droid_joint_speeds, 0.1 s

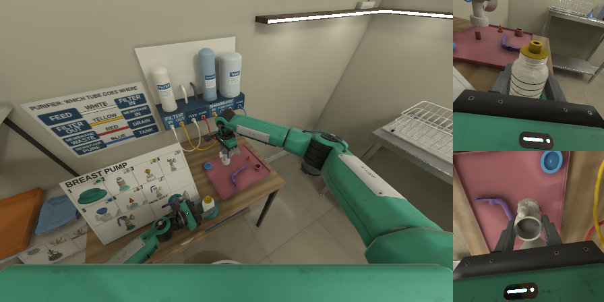R joints 73 11 -84 70 -107 87 -68, 660 3 916, 0 0 -100, 79 61 0, 44. L joints -10 37 -35 112 -64 14 -95, 427 76 835, 56 -82 -14, -82 -57 0, 52. Torso joints 706. Base. Camera 135 1 1497, 68 0 -73, 0 -100 0

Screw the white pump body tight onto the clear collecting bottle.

[0.18, 0.08, -0.09, 0.64, 0.16, 0.16, -1.05, 0.69, 0.00, 0.00, 0.00, 0.00, 0.00, 0.00, 0.00, 0.61, -0.001, 0.000, 0.000, 0.00]
